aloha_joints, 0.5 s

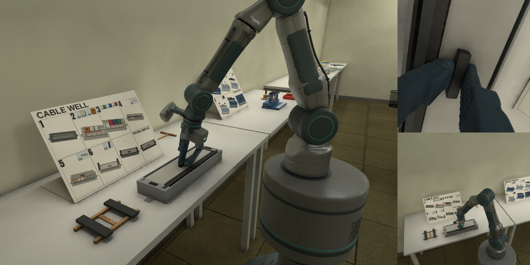R joints -49 15 131 -24 23 147, 349 307 54, 26 6 -96, 94 21 27, 14. Torso joints 26. Base. Camera -299 871 469, 67 -66 -34, -70 -71 0
[-0.855, 0.266, 2.285, -0.417, 0.403, 2.572, 0.15, 0.026, 0.000, 0.000, 0.000]

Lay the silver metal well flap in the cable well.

[-0.860, 0.263, 2.289, -0.447, 0.400, 2.604, 0.32, 0.026, 0.000, 0.000, 0.000]
